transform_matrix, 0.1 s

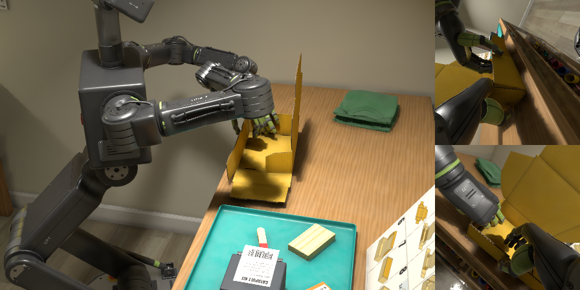R 399 45 904, 3 1 -100, 97 -22 2, 35, tips 15 22 124, 21 72 126, 4 72 125, -13 72 122, -27 74 110. L 488 124 858, 46 -28 -85, 31 94 -14, 5, tips 17 -42 121, 21 -61 125, 3 -63 126, -12 -101 123, -27 -66 110. Base. Camera 67 -1422 1732, 14 85 -50, 98 -17 -2
right matrix: 0.223 0.974 0.027 0.399 0.975 -0.223 0.009 0.045 0.015 0.024 -1.000 0.904; gripper: 0.035; thumb: 0.015 0.022 0.124; index: 0.021 0.072 0.126; middle: 0.004 0.072 0.125; ring: -0.013 0.072 0.122; little: -0.027 0.074 0.110
left matrix: -0.834 0.313 0.455 0.488 0.202 0.939 -0.277 0.124 -0.514 -0.139 -0.846 0.858; gripper: 0.005; thumb: 0.017 -0.042 0.121; index: 0.021 -0.061 0.125; middle: 0.003 -0.063 0.126; ring: -0.012 -0.101 0.123; little: -0.027 -0.066 0.110
base: 0.000 0.000 0.000

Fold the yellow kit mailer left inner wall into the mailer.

right matrix: 0.223 0.975 0.027 0.404 0.975 -0.223 0.008 0.044 0.014 0.025 -1.000 0.904; thumb: 0.015 0.021 0.124; middle: 0.004 0.071 0.125; little: -0.027 0.073 0.110
left matrix: -0.833 0.316 0.454 0.488 0.207 0.939 -0.275 0.126 -0.514 -0.134 -0.847 0.849; gripper: 0.000; thumb: 0.019 -0.053 0.116; index: 0.021 -0.054 0.123; middle: 0.003 -0.059 0.124; ring: -0.012 -0.100 0.123; little: -0.027 -0.065 0.109
